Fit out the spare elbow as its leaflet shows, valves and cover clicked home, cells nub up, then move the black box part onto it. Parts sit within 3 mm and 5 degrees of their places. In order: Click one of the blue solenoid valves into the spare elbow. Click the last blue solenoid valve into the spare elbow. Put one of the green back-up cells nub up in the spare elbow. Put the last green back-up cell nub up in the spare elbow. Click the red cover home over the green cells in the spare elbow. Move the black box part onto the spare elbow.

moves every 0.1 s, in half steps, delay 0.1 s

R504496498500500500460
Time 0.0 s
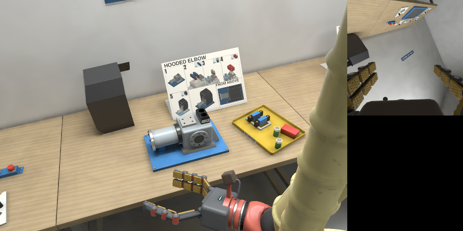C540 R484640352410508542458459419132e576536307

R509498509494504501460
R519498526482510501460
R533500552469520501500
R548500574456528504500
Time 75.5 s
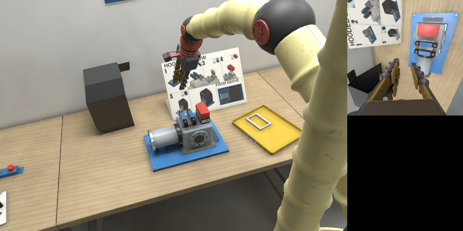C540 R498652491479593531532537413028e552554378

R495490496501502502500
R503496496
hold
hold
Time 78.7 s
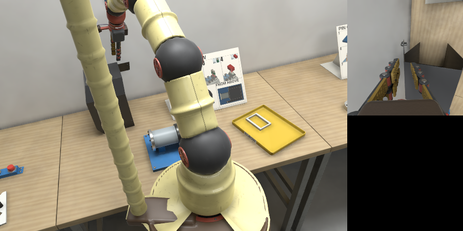C540 R425650556478592531530537412028e480553443

R500502500
R502514508
R507530517
R507548526500502500500
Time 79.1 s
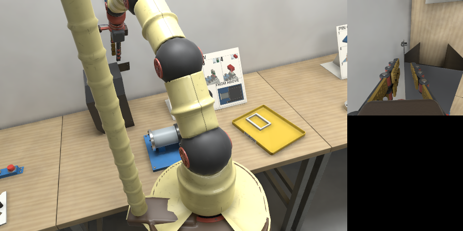C540 R425651557478592531530537412028e480554444

R504556528
R496560523
R489560517
R486558517
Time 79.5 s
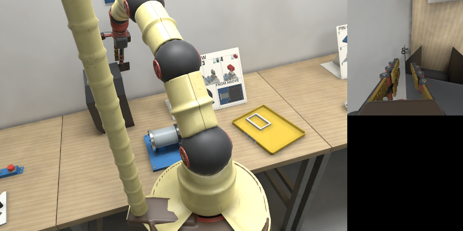C540 R425663563478593531529536411028e478562451

R488558516
R490554515
R491548512
R492536511
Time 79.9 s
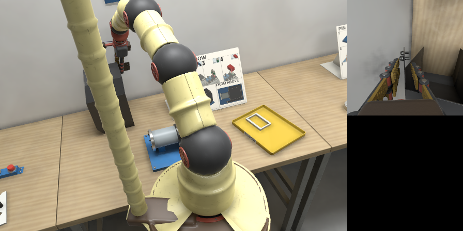C540 R422675567479593531529536411028e475572456

R495528507
R497514504
R501504497
hold
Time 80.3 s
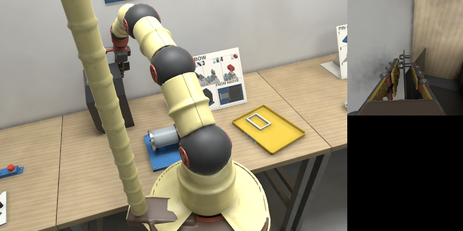C540 R420682569478593531529536411028e474577459

R503494496500500500472
R503496496
hold
hold
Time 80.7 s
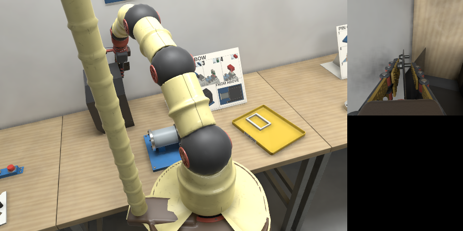C540 R420682569478593531529536411028e474577459

hold
hold
hold
hold
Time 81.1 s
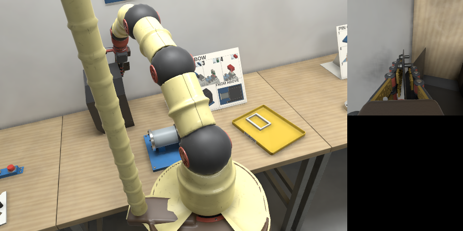C540 R420682569478593531529536411013e474577459

hold
hold
R496482489
R488470482501498502500
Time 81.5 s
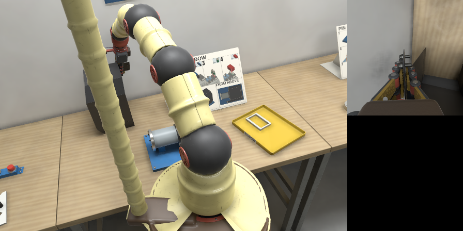C540 R420682570478593531529536411002e474577459

R479454475
R478444473
R485430481
R497420490494498506500
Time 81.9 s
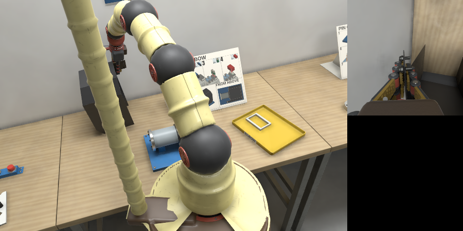C540 R416676566479592533530538413002e472572455

R511402499488486511500
R518398504484474513500
R516414505488466511500
R506438499491462509500
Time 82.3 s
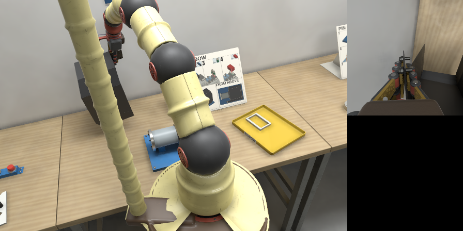C540 R416663565476592531535538414002e476566453

R497456495492462507500
R492460490492462507500
R494462485489464506500
R500466484488464507500
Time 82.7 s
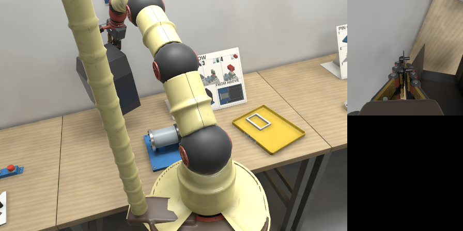C540 R416652565466592519559537428002e478567456

R503468480489464504500
R503470476488462502500
R501472472489462501500
R501472468488462502500
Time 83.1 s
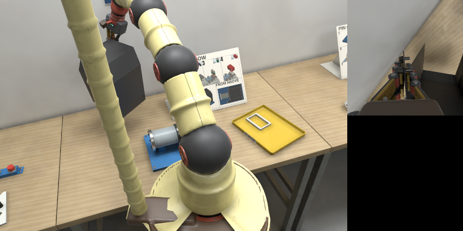C540 R416648563461592507576537446002e479571459

R502474462489464501500
R504474457491464500500
R507470450490462499500
R507468446489462497500
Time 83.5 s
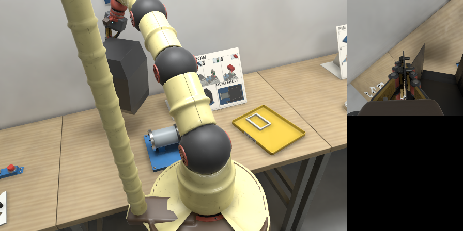C540 R415644557459591495587537468003e479572461

R509472445488462495500
R510478444491462496500
R515478439491462496500
R516472438493462495500
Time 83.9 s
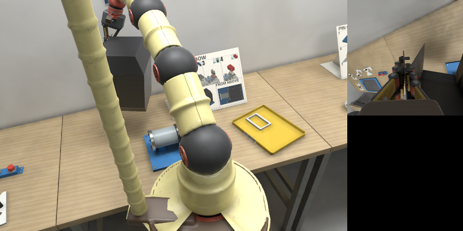C540 R416641549462591485592537490003e479571459

R521474434491462491500
R523474435491462491500
R524478436491462491500
R528480434493460492500
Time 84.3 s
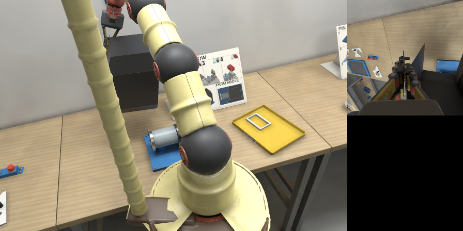C540 R419637535468591475591537519003e479564455

R533478432492460490500
R536478432494462489500
R540478432493462488500
R542478431495460487500
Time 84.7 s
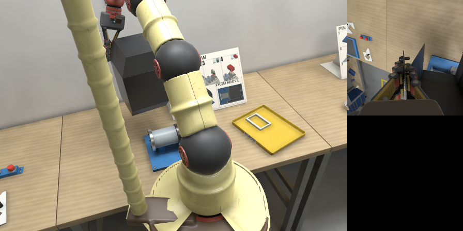C540 R424635522475591467582538543003e481556448

R546480431495460487500
R547478433496462489500
R554478432498462488500
R556478432498460488500
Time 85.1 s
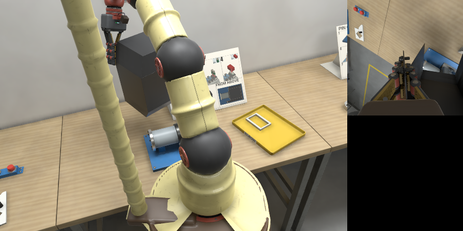C540 R432633509486591462567538564003e483548440

R561478432499460487500
R562480434499460487500
R566480437501462486500
R570480436501462486500
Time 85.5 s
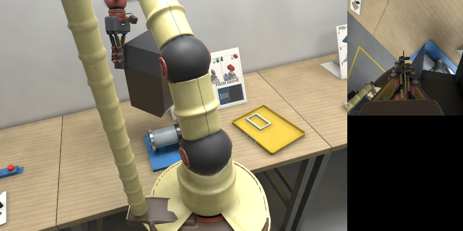C540 R441631496495591460549537579003e486540430

R574478439502462487500
R575478441502460487500
R578478443504460486500
R580478447504460486500
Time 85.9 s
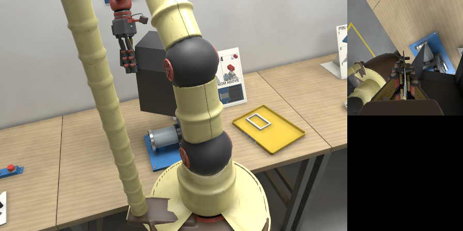C540 R456629482508591460523537590003e491532418

R583478447505462488500
R587478450508462489500
R594478451508462489500
R601478451508462489500
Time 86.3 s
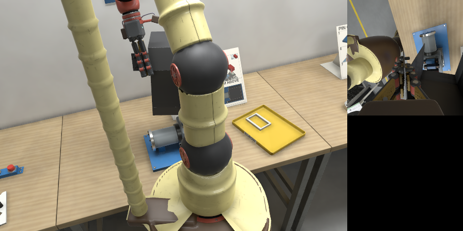C540 R472626470518592464497537593003e498526405

R603478455508468489500
R600482461509476491500
R576490472509488491500
R550500484508494489500
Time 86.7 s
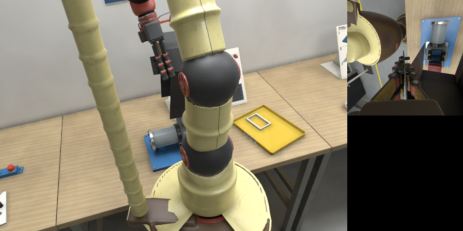C540 R489625461525592469477537590003e506522391

R525500495509498488500
hold
hold
R504490498514500492500
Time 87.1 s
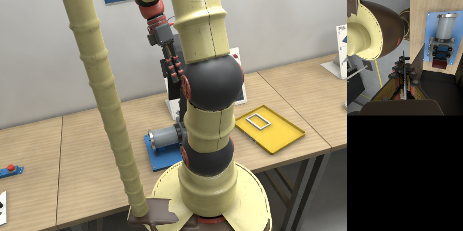C540 R498626458528591469474538589003e507521388

R505490497516500491500
R504490498515500490500
R503490501
hold
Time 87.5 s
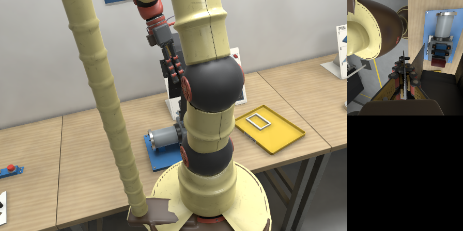C540 R498626457530591472475536590003e508521386

R501504502512502493500
R501526497514504492500
R502550492515504494500
R502568492
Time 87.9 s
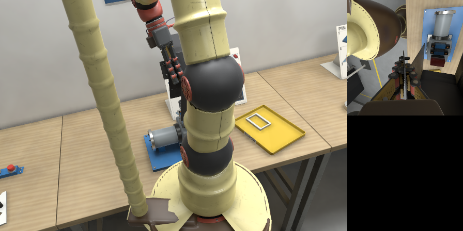C540 R497629458531591474476534591003e507521387

R504580498
R503584501511500491500
R503584501
R502580499
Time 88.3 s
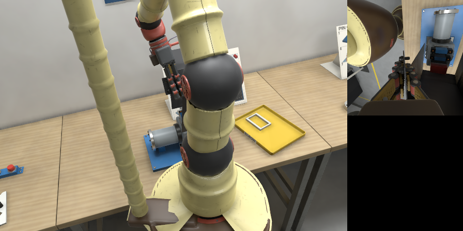C540 R498644457530592474477533591003e505524394

R503580496
R503580496
R503572496
R498556496
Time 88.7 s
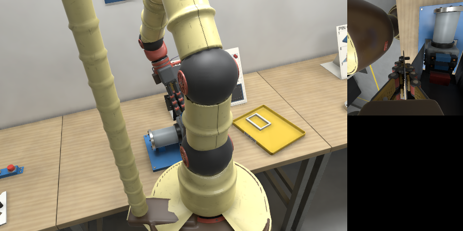C540 R497662458530592475477533592003e501529403

R498536496
R499520498
R501512497
R504510498
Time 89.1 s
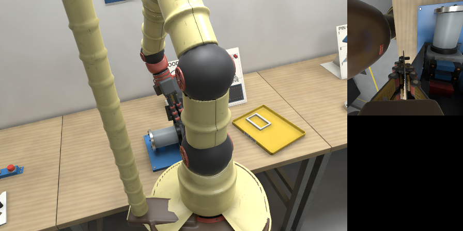C540 R497675458530592475477533592003e499533410

R504516498
R504524500
R504528500508502493500
hold
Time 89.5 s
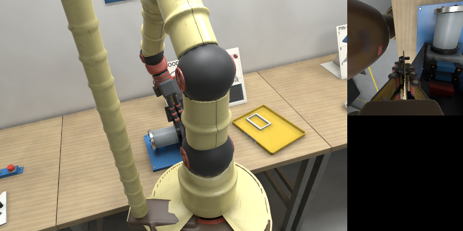C540 R496675457530592476477532592003e498534411

R506530499
hold
hold
R509518495
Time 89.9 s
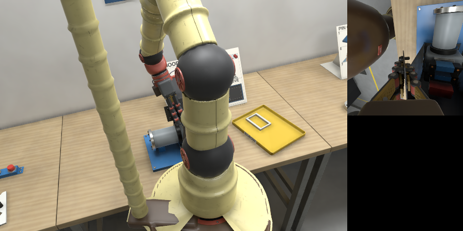C540 R496675458531592475477532592003e498534412

R509506495
R509494495
R508484493
R508478489
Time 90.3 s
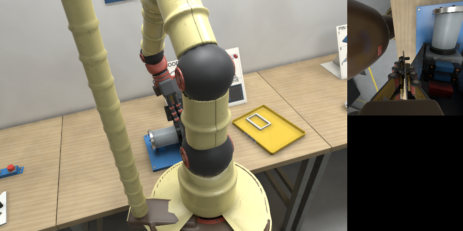C540 R496675458530592475477532592004e498534411

R507476487
R505480488
hold
R504490498
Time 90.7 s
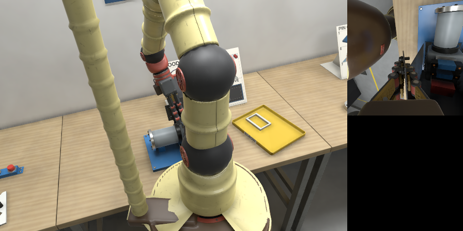C540 R497673456530592475477532592004e499532408

hold
hold
hold
hold
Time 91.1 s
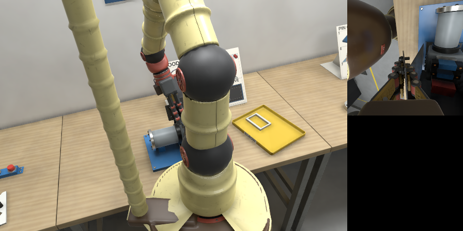C540 R497673456530592475477533592004e500532408

R501492497
R498494501512498493500
hold
R501496502
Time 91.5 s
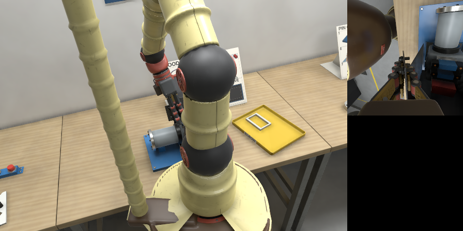C540 R497673456530592475477532592004e499532408

R502498499
R504502498
R502504499
R504504498
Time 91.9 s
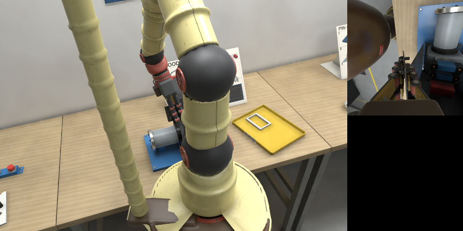C540 R497675456530592476477532592004e499533408

R502502499
R503502501
R502502499
R504502498
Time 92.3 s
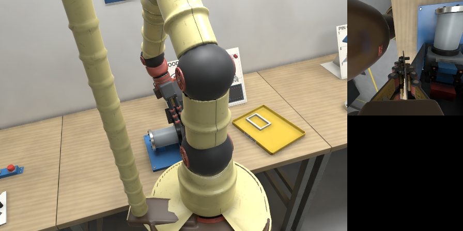C540 R497677456530592476477532592004e498534410

R504500498
R504500498
R502498499
hold
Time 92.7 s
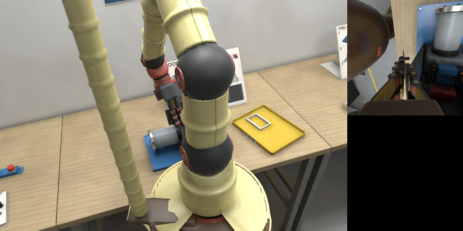C540 R497679456530592476477532592004e498534411

hold
hold
hold
R505504497501500502522
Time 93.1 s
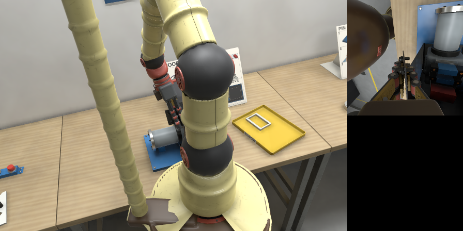C540 R497679456530592476477532592004e498535411

R505502497
hold
R502498499
R496480500
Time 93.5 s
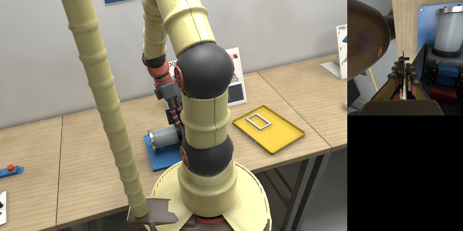C540 R497679457529592474476533591008e498535413

R489460506
R483440511
R479430516
R477424517
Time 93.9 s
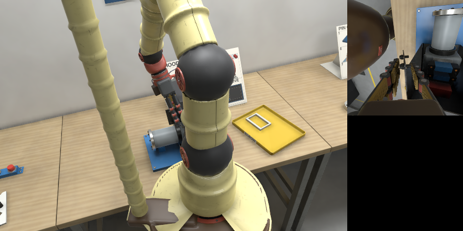C540 R495673458530592476476531592028e499533409

R477424517500500500540
R478424514498500501540
R482422512498500501540
R483422511500500500540
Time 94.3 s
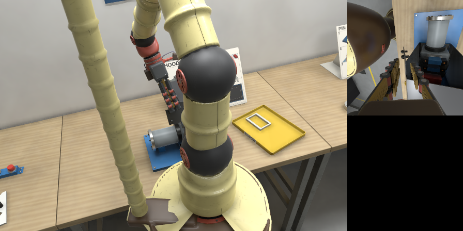C540 R490658462530593477476531592029e499529403

R485424510500500500536
R487436509
R490450508
R496474502
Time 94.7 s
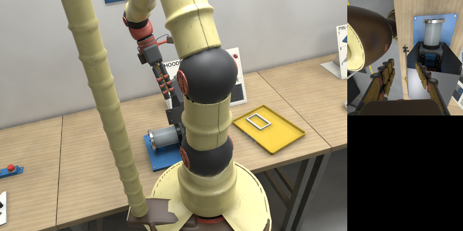C540 R486643465530593477476531592059e501525399

R500488500
hold
hold
hold
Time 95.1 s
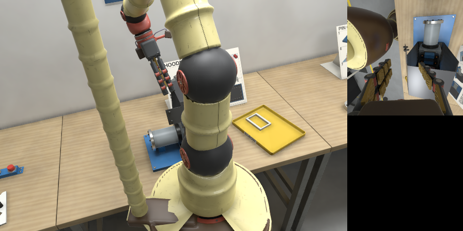C540 R486640466530593476476531592070e501525399

hold
hold
hold
hold
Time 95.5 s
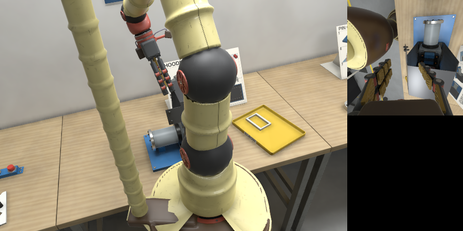C540 R486640466530593476476531592070e501525399

hold
hold
hold
hold
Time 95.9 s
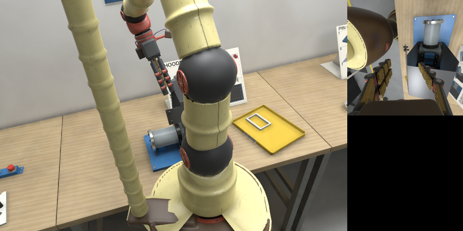C540 R486640466530593476476531592070e501525399

done
